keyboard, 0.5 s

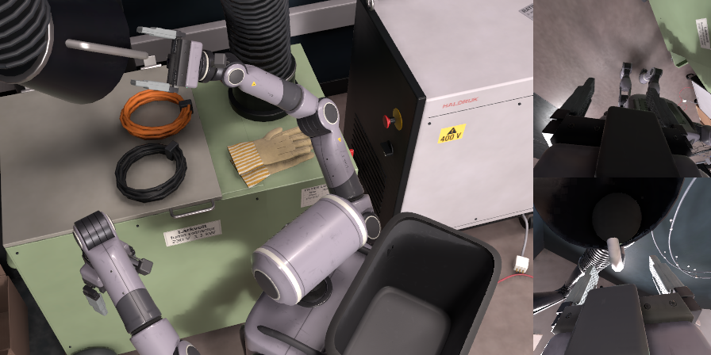R -268 916 1047, -81 -49 -33, -16 72 -67, 94. L -333 1233 700, 0 100 0, 50 0 87, 94. Camera 2416, -2 78 62, 100 2 0

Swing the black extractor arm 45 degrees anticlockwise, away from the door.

R> a26 r6 w6 e1 x78
